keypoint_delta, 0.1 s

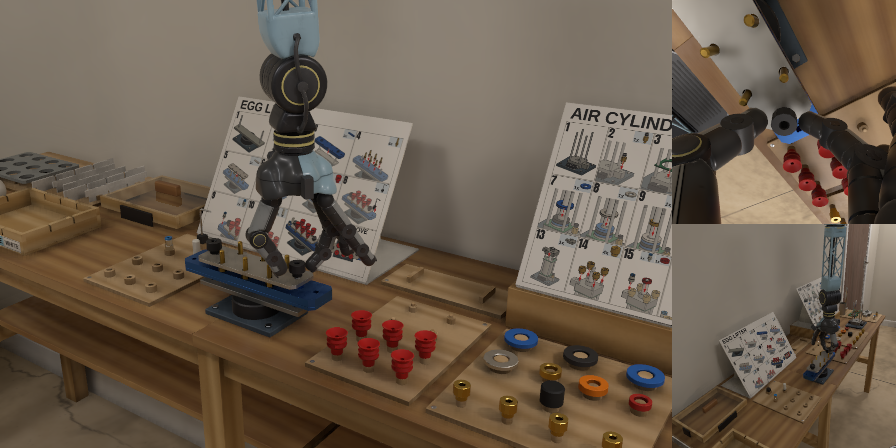R -64 482 1083, -1 100 0, 93 1 36, 29, tips 0 -28 175, 30 95 176, 0 25 178, -30 108 171. Base. Camera 1381, 0 36 93, 100 1 0

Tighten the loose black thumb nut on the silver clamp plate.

R500500500496500498504500502t500499500i500519490m500502500r500507495 B500500500
